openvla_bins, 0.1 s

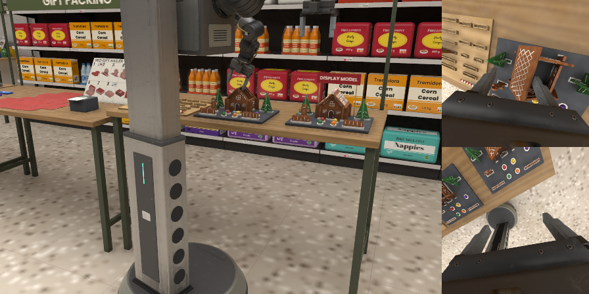R 366 -433 1477, 0 95 31, 76 20 -62, 110. L 77 -316 1929, -28 77 58, 84 49 -25, 76. Base. Camera 1285, 0 -95 -31

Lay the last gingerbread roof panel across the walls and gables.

128 128 128 128 128 128 255 130 123 125 128 128 128 177 128 128 128
